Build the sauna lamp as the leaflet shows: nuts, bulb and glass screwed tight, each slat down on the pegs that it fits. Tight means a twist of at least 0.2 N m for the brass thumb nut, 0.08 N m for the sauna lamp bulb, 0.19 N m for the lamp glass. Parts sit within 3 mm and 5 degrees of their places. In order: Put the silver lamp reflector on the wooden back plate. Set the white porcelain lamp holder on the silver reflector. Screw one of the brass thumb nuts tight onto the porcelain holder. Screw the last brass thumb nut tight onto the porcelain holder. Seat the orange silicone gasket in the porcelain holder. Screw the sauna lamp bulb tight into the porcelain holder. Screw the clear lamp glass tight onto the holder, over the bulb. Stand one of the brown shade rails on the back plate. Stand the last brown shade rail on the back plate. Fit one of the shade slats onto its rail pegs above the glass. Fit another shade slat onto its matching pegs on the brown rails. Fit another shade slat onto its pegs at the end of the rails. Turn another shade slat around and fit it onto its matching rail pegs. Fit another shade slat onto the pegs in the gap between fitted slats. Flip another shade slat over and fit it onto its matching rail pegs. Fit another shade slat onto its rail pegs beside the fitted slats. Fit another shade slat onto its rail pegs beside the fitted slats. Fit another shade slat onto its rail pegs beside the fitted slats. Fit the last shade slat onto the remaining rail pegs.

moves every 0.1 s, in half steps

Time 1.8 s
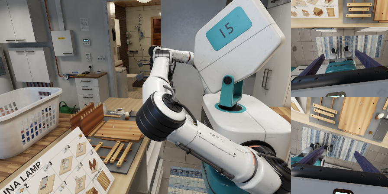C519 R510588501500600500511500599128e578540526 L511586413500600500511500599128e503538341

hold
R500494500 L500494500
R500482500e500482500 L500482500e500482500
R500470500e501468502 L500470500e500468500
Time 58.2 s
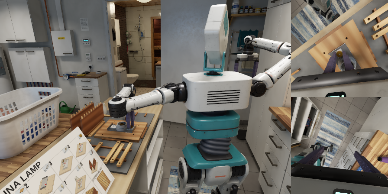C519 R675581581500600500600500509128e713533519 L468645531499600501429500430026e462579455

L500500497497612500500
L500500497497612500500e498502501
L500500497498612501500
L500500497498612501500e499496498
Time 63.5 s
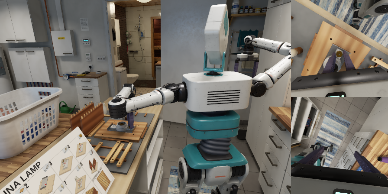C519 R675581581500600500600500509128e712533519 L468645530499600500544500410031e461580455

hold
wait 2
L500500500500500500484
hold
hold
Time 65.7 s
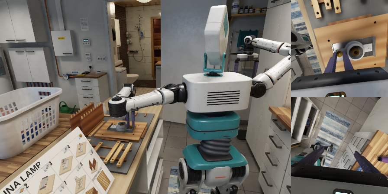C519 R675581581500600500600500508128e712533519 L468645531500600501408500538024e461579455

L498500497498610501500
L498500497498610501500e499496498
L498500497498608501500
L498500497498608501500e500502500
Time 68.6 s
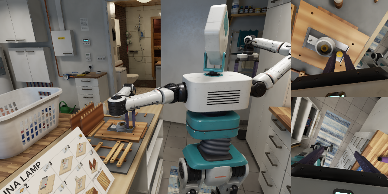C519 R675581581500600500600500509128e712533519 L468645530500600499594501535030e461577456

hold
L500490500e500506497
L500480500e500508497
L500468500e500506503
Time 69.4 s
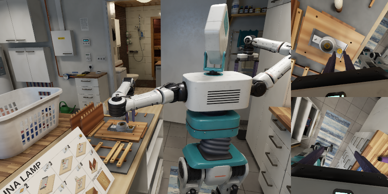C519 R675581581500600500600500509128e713533519 L468635530500600500594501535030e461579456

hold
hold
hold
B503500503
B513500513
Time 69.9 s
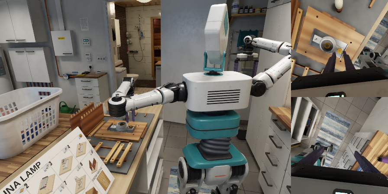C519 R674581582500600500600500509128e712533519 L467635530500600500594501535030e461579456

B527501526
R498502507 B540501538
R496502508 L498504504 B550502548
L498502501 B556503554
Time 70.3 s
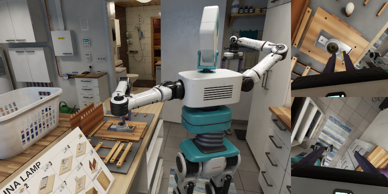C519 R658581611500600500598500522128e706532549 L460635532500600500588501547030e463579458

B558503556
B556503554
B551502549
B542502541
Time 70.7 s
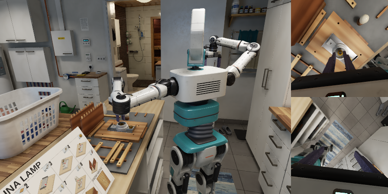C519 R633581645500600500593500537128e689532592 L450635535500600499579501561030e465579462

B530501530
B516501516
R505498493 L502498499
hold
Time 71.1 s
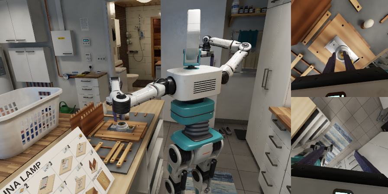C519 R625581652500600500591500541128e681532606 L447635535500600499577500564030e465579463

hold
L500500500
hold
hold
R500500500
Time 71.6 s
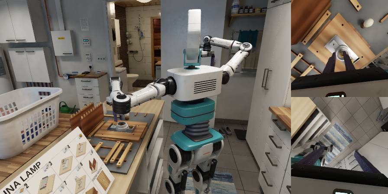C519 R626581652500600500591500541128e682533606 L447635535500600499577501564030e465578463

hold
hold
hold
L498486497
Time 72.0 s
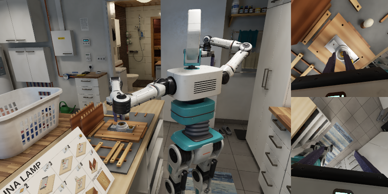C519 R625581652500600500591500541128e682533606 L447635535500600499577501564030e465578463

L491476492501496502504
L474482477501476502500
L457494458502456499500
L438502440500440497500
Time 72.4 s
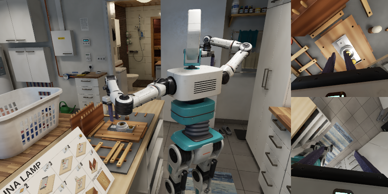C519 R625581652500600500591500541128e682533606 L440632528500600500559500580034e468579461

L423504428500428500500
L420506423498422501500
L418506422498422501500e514498492
L416508421498420501500e505500496
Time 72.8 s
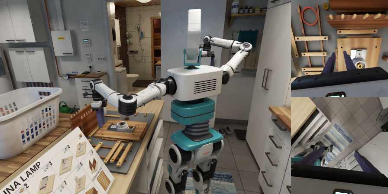C519 R625581652500600500591500541128e682533606 L422633511501600500504500600034e473577457

L412510424498420501505e494498505
L405512434498416501500e478498517
L398514448500414503504e462496530
L392516465498418504500e447496546
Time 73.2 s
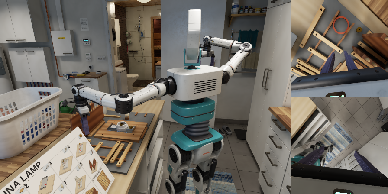C519 R625581652500600500591500541128e682533606 L400636497501600501442500582039e468577461

L390520482497424502500e435496563
L393522500498432501500e431494577
L399522513500440503504e431494590
L415522518498450504500
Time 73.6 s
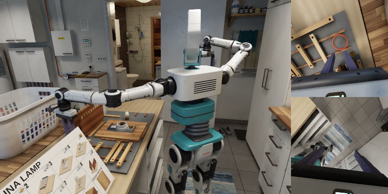C519 R625581652500600500591500541128e682533606 L378641497501600501410501543038e452576478

L435520521497462502500
L445518520497468502500
L458520515498480504500
L476524509498492504500
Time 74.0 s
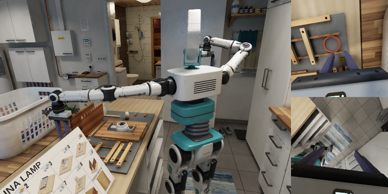C519 R625581652500600500591500541128e682533606 L368645500500600500403500524042e443575498

L490518503
hold
hold
hold
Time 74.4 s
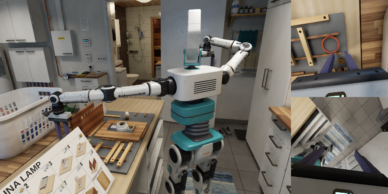C519 R625581652500600500591500541128e682533606 L367647500500600500403500524042e443576500

hold
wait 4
L500504503
hold
hold
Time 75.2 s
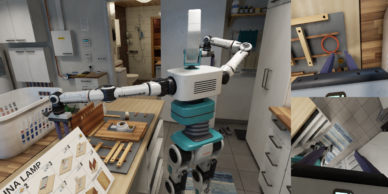C519 R625581652500600500591500541128e682533606 L367647500499600500403500524042e443576500

hold
L503504510
L506506523
L508506529
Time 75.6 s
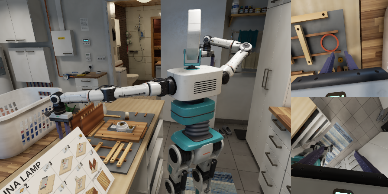C519 R625581652500600500591500541128e682533606 L368648503499600500403500524042e443576498

L510508533502502499500
L507512532
L507514528
L504518518
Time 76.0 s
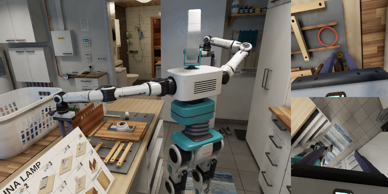C519 R625581652500600500591500541128e682533606 L370650510500600500403500525042e443576497

L501518504
L500510500
hold
hold
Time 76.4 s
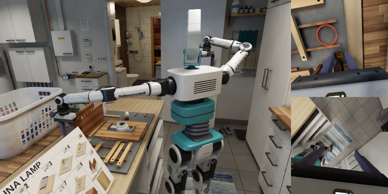C519 R625581652500600500591500541128e682533606 L370653510500600500403500525042e443577498

L500500500500500500473
hold
hold
hold
hold
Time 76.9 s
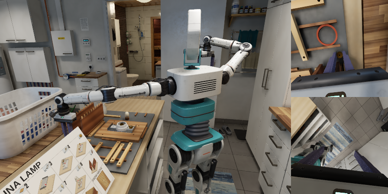C519 R625581652500600500591500541128e682533606 L370653510500600500403500525026e443577498

hold
hold
hold
L500486500
L500468500
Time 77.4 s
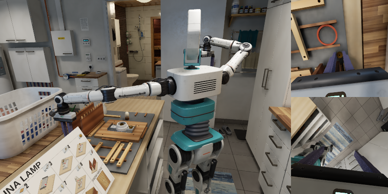C519 R625581652500600500591500541128e682533606 L370651510500600500403500525026e443577497

L503440500
L510418497500496500500
L529410488500476500500
L548416477499452498500
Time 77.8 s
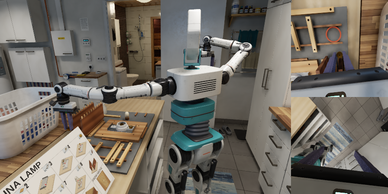C519 R625581652500600500591500541128e682533606 L374633509499600500401499512026e446575491

L571434470499428498500
Re502500499 L587454468500410497500e550522415
L593472476502402499500e550528425
L592486491500400497500e549524439
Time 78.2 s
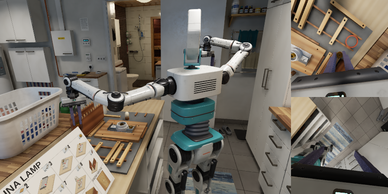C519 R625581652500600500591500541128e682532606 L393624503498600500416498446026e456578473

L585496507502400496500e541508452
L573502522502400496500e536478459
L564508536500400497500e531454468
L561514549502400499500e526440477
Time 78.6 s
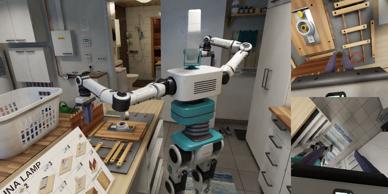C519 R625581652500600500591500541128e682533606 L408624509499600499477499403026e465575464

L560520554503400498500e520430487
L560524557503400498500e510442497
L560524560502400499500
L558522561502400499500
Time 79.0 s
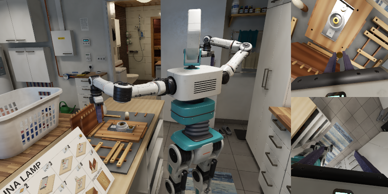C519 R625581652500600500591500541128e682532606 L421629522499600500551500414026e467563462

L558522561502400499500
L557522560502400499500e482504516
L554524556502404499500
L547528547502414499500
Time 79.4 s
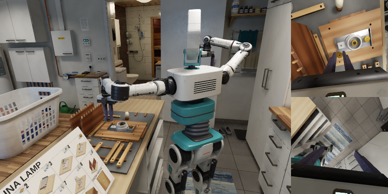C519 R625581652500600500591500541128e682533606 L433635535499600500596501471026e464563466

L536530536502434499500
L519530521500466497500
L506524508
L501512502
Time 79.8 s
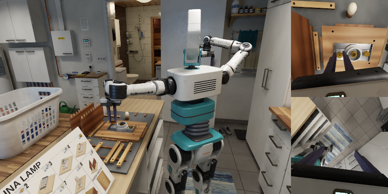C519 R625581652500600500591500541128e682533606 L437640539500600500600500494026e461563469

hold
hold
hold
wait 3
L499502498
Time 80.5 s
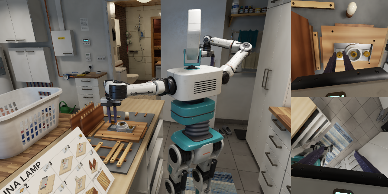C519 R625581652500600500591500541128e682533606 L437640539500600500600500493026e461563469

hold
L500506500
L500510500
L500514500
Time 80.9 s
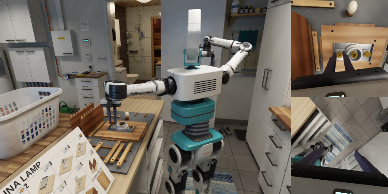C519 R625581652500600500591500541128e682533606 L437642539500600500600500493026e461563469

L500516500
L500514500
L500512500
hold
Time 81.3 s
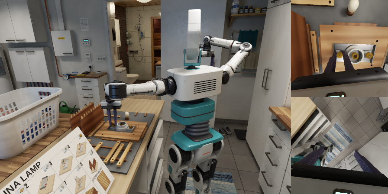C519 R625581652500600500591500541128e682533606 L437645539500600500600500493026e461563469

hold
hold
L500500500501548502500e502506496
L502500499501598502500
L502500499500612500500
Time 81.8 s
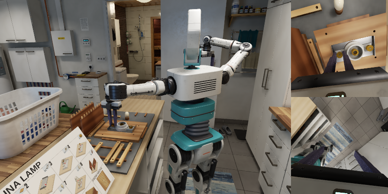C519 R625581652500600500591500541128e682532606 L437645539500600500591500458026e461564469

L502500499500612500500
L500500497501614502500e503504495
L500500497501614502500
L500500497501614502500
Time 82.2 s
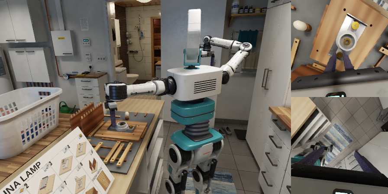C519 R625581652500600500591500541128e682532606 L437645538500600500525500403026e461564468

L500500497500614500500e502500499
L499500498500614500500
L498500497500614500500e502504496
L498500497500614500500
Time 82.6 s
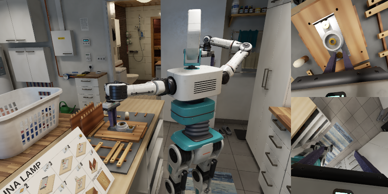C519 R625581652500600500591500541128e682532606 L437645538500600500442500419026e462564468

L497500500500614500500
L497500500500614500500e500502500
L497500500500614500500
L497500500500614500500e500504500
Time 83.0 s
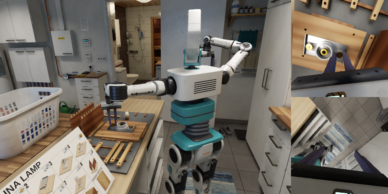C519 R625581652500600500591500541128e682533606 L437645537500600500400500494026e462564468

L497500500500612500500
L498500501500612500500
L498500501500614500500e498506501
L498500501500614500500
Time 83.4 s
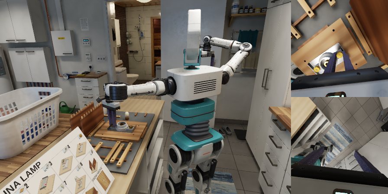C519 R625581652500600500591500541128e682533606 L436645537500600500431500572026e462565468

L498500501500614500500
L500500503500614500500
L500500503500614500500e497508502
L500500503500614500500
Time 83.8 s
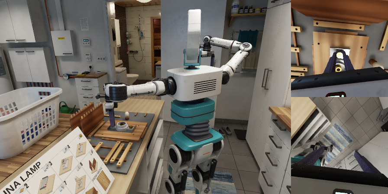C519 R625581652500600500591500541128e682533606 L436645538500600500512500599026e461565468

L501500502500614500500
L501500502498614501500
L501500502498606501500e497508502
L501500502500564500500
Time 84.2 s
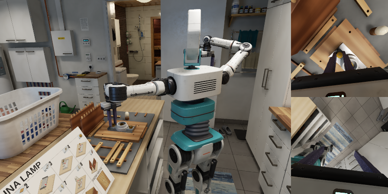C519 R625581652500600500591500541128e682533606 L436645539500600500583500556026e461566468

L500500500500522500500
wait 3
L500502500500500500515
L500502500500500500505
hold
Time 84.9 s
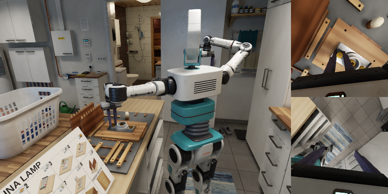C519 R625581652500600500591500541128e682533606 L436645539500600500588500548026e461566468

hold
hold
hold
L499500498500478500500
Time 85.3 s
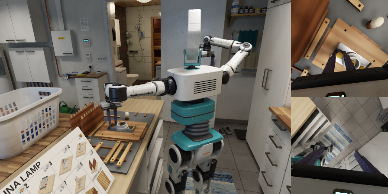C519 R625581652500600500591500541128e682533606 L436645539500600500588500548031e461566468

L500500497500434500500
L502500496500400500500
L503500498500388500500
L500500500500388500500e500502500
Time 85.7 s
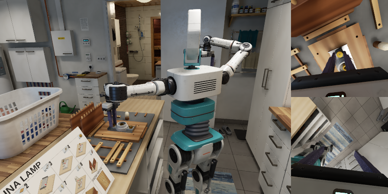C519 R625581652500600500591500541128e682533606 L437645538500600500539500592031e461565468

L498500501500388500500
L500500500500388500500
L500500500500388500500e500498500
L500500500500388500500
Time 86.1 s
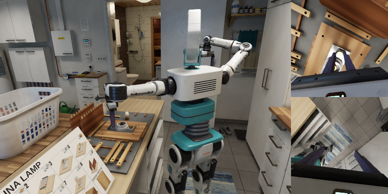C519 R625581652500600500591500541128e682533606 L437645538500600500455500590031e461565468

L501500502500388500500e498504501
L501500502500388500500
L500500500501388502500
L500500500501388502500
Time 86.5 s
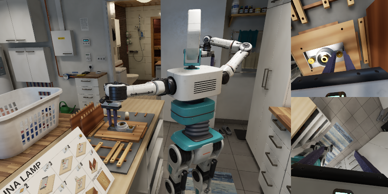C519 R625581652500600500591500541128e682533606 L437645538500600500403500524031e461564468

L500500500500388500500e498502501
L500500500500388500500
L500502500500388500500
L500500500500388500500e500500500
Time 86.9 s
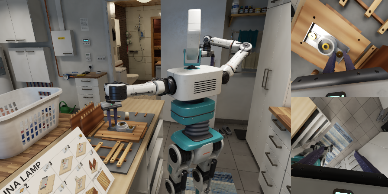C519 R625581652500600500591500541128e682532606 L437645538500600500419500441031e461564468

L498500501501388502500
L500500500500388500500
L502500499500388500500e500502500
L500500500500388500500
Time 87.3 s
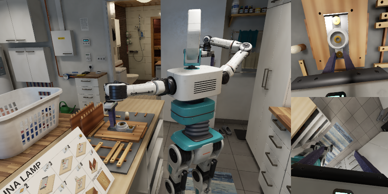C519 R625581652500600500591500541128e682533606 L437645538500600500492500400031e461564468

L500500500500388500500
L500500500500388500500
L500500500500388500500e500502500
L500500500500410500500
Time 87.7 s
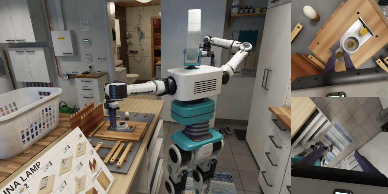C519 R625581652500600500591500541128e682533606 L437645538500600500571500430031e461564468

L500500500500454500500
L500500500
hold
hold
L500500500500500500484
